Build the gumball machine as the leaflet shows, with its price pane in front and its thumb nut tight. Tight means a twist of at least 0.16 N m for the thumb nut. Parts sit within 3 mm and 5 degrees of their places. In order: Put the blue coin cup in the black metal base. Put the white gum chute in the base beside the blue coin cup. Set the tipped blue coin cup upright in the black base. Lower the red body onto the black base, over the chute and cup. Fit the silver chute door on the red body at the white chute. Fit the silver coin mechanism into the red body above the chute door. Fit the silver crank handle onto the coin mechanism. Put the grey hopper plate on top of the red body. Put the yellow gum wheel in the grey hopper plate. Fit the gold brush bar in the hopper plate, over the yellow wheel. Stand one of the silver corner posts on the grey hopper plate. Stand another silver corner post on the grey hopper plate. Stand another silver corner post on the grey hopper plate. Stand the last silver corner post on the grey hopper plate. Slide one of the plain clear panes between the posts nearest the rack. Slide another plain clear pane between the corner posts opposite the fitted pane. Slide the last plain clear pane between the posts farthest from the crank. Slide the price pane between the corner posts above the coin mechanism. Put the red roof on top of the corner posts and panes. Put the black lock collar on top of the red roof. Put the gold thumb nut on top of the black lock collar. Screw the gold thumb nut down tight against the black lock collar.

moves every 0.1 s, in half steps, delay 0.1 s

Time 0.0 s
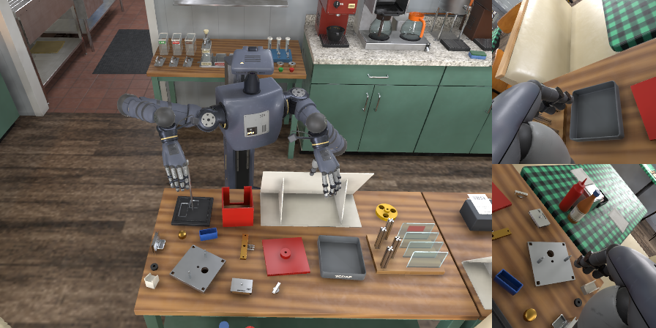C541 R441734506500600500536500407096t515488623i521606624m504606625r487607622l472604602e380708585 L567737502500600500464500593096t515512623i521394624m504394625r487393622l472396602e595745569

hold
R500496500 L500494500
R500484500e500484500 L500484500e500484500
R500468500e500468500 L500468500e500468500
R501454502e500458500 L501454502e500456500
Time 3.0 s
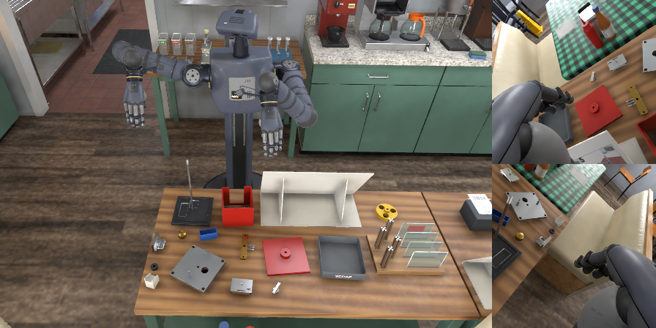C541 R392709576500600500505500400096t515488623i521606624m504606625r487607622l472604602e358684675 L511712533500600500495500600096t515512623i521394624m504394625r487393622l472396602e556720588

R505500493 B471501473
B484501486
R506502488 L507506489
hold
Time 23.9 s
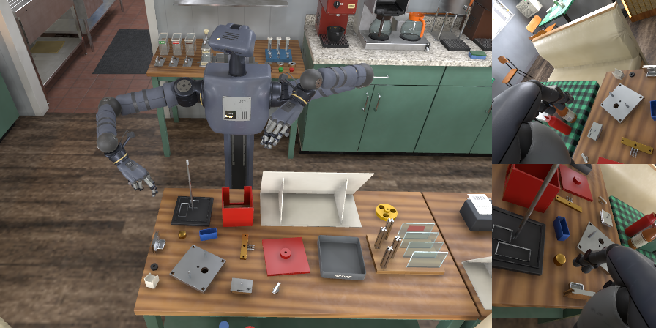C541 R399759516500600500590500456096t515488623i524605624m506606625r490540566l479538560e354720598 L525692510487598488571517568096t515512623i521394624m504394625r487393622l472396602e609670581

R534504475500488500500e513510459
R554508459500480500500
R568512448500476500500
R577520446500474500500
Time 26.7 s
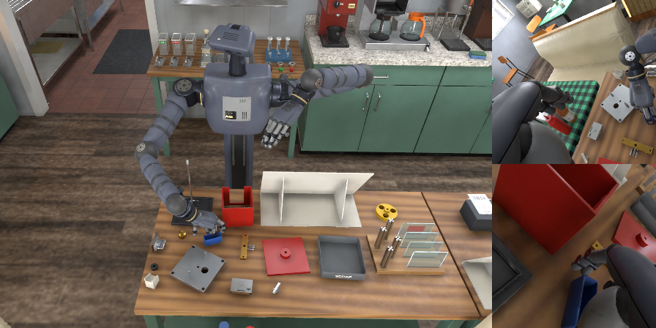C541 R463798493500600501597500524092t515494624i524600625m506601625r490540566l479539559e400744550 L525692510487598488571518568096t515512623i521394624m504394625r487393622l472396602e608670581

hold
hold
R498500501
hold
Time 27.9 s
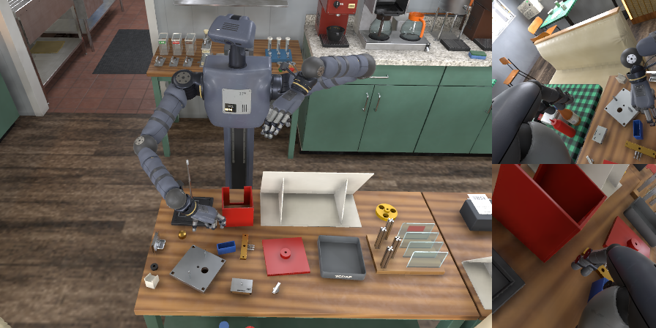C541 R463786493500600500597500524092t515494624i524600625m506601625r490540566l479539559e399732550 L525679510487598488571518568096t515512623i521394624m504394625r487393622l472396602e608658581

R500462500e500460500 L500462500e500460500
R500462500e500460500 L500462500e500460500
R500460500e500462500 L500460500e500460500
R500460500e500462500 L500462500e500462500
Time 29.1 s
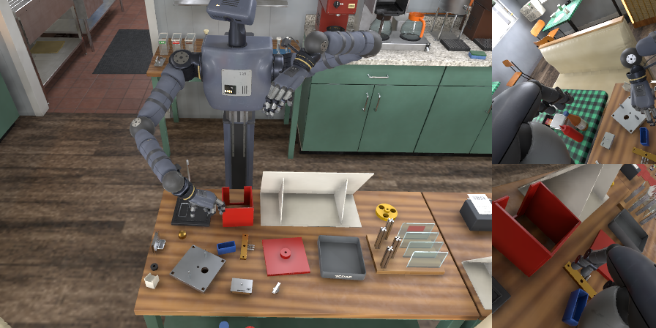C541 R463768493500600501597500524092t515494624i524600625m506601625r490540566l479539559e400713550 L525661510487598488571517568096t515512623i521394624m504394625r487393622l472396602e609639581

hold
hold
R497498503 B501500501
R495500507 L503498500 B502500504
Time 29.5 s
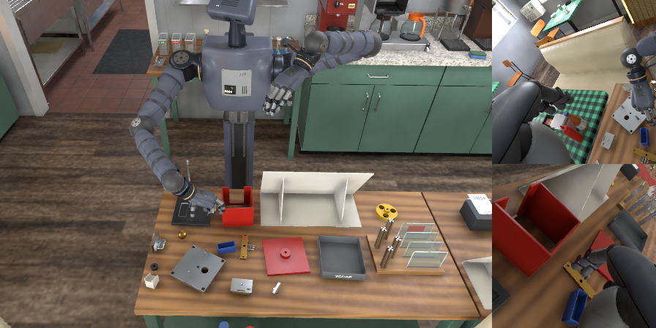C541 R463768493500600500597500524092t515494624i524600625m506601625r490540566l479539559e399713550 L525661510487598488571518568096t515512623i521394624m504394625r487393622l472396602e609639581

R493500508 L507500499500498500500 B503500507
R493500511500502500500 L511500501 B505500510
R490500513 L511500504500498500500 B506500512
R483500517500504500500 L511500504500498500500 B507500514
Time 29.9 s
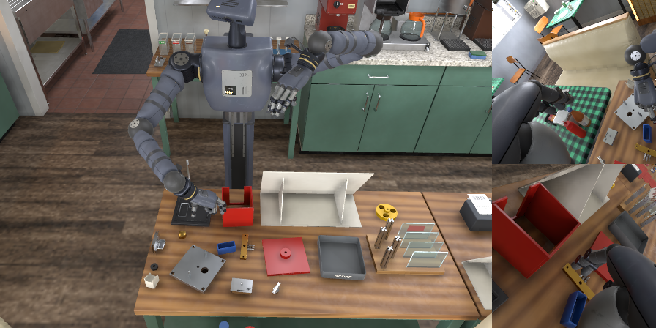C541 R465768493500600500597500526092t515494624i524600625m506601625r490540566l479539559e398714547 L530661510488598487568518571096t515512623i521394624m504394625r487393622l472396602e611639583

R478500520500506500500 L508500504500498500500 B508500516
R473500524500506500500 L505500503500498500500 B509500518
R470500524500506500500 L507500502500498500500 B510500520
R467498526500506500500 L507498502500498500500 B511500521
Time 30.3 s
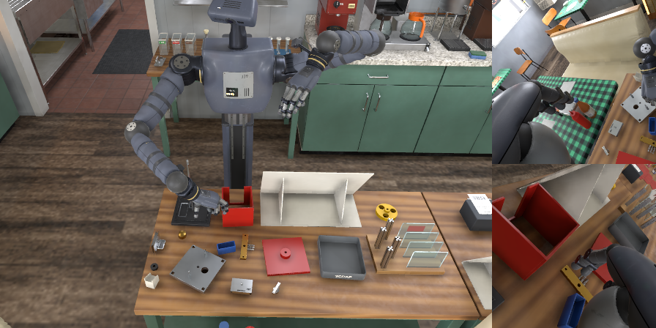C541 R467768492500600500596500526092t515494624i524600625m506601625r490540566l479539559e395714543 L539661509489598487563518576096t515512623i521394624m504394625r487393622l472396602e615640587

R464500529500506500500 L507498502 B512500522
R461500528502508499500 L504500502 B512500522
R458500528502508499500 L501500502 B511500523
R457500529500508500500 L501500502 B511500523
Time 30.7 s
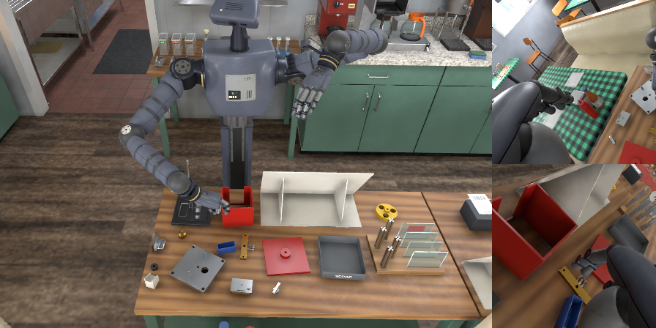C541 R468768492500600500596500528092t515494624i524600625m506601625r490540566l479539559e391714538 L548661508490598486557518580096t515512623i521394624m504394625r487393622l472396602e618641591

R460500530500508500500 B511500522
R458500528500508500500e455484531 B511500521
R459500525500508500500 L499500498 B511500520
R460500524500508500500 L496500498 B510500519
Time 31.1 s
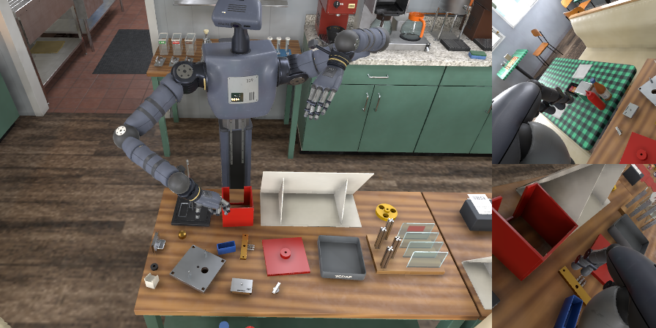C541 R468768491500600499596500528092t515494624i524600625m506601625r490540566l479539559e387711534 L557661507490598485552518584096t515512623i521394624m504394625r487393622l472396602e621640595

R465500523503508500500 L495500497 B508500517
R466498522503508500500 L493498498 B507500515
R468498518500506500500 L493498498500502500500 B506500512
R473500514500506500500 L492500496 B505500509
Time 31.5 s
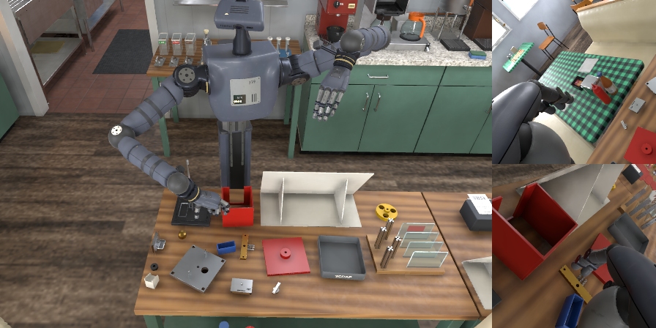C541 R467768492500600500596500527092t515494624i524600625m506601625r490540566l479539559e385709532 L561661506491598485548517586096t515512623i521394624m504394625r487393622l472396602e622640597

R478502510 L491500495500502500500 B504500507
R482500507500504500500 L491500495500502500500 B502500504
R487500506 L491500495500504500500
R488500504500502500500 L490498498
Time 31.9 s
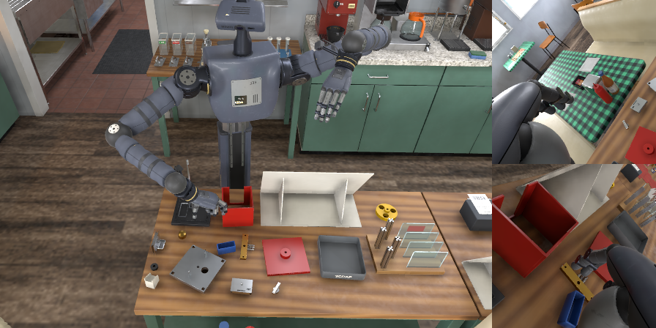C541 R465768492500600500597500525092t515494624i524600625m506601625r490540566l479539559e383707532 L561661505491598485549517586096t515512623i521394624m504394625r487393622l472396602e621639596

R493498503 L493498498
R496498501 L496500498
hold
hold
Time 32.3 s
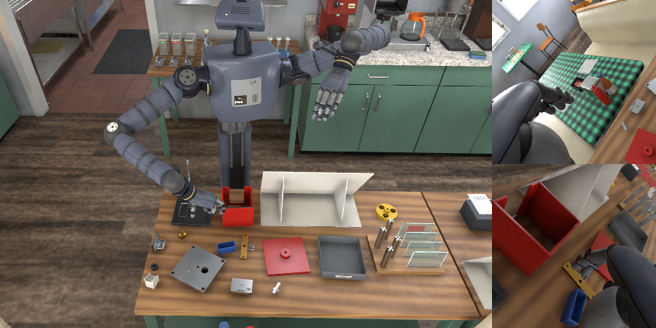C541 R464768492500600500597500525092t515494624i524600625m506601625r490540566l479539559e382707533 L560661505491598485549517585096t515512623i521394624m504394625r487393622l472396602e621638595

hold
R502500499
R512508490
R527516479
R543526468
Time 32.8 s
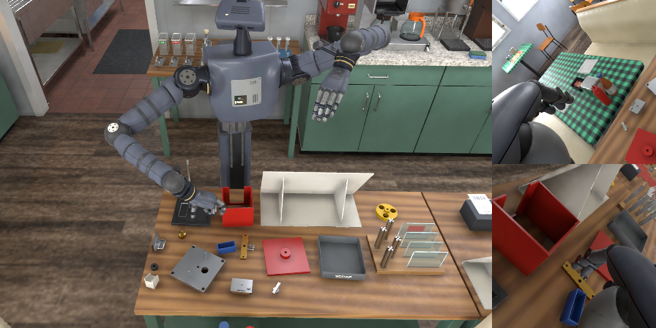C541 R465769491500600500597500525092t515494624i524600625m506601625r490540566l479539559e385709531 L560661505491598485549517585096t515512623i521394624m504394625r487393622l472396602e621638595

R554536459500502500500
R555540456
R550538457
R542530466
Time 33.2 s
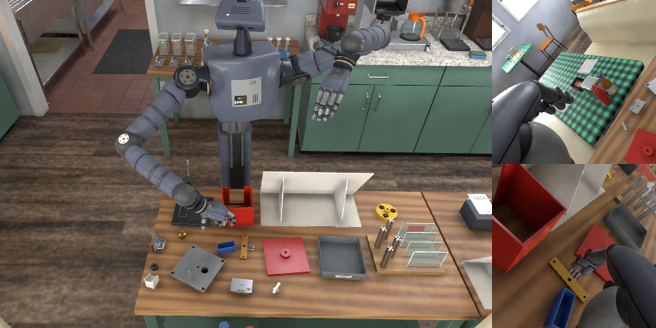C541 R477777482500600501597500524092t515494624i524600625m506601625r490540566l479539559e398716523 L560661504491598485549517585096t515512623i521394624m504394625r487393622l472396602e621638595

R531520478
R517510489
hold
hold
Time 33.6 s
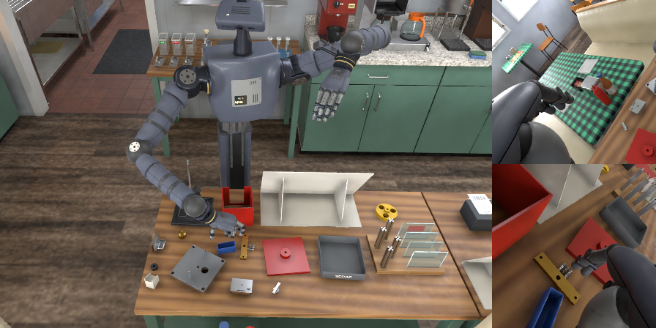C541 R482781477500600501597500524092t515494624i524600625m506601625r490540566l479539559e403718521 L560661505491598485549517585096t515512623i521394624m504394625r487393622l472396602e621638595

hold
R500512500t500504500i500496500m500496500
R500524500t500506501i500497500m500497500
R498538501t500517502i500493501m500492500r500500498l500500498
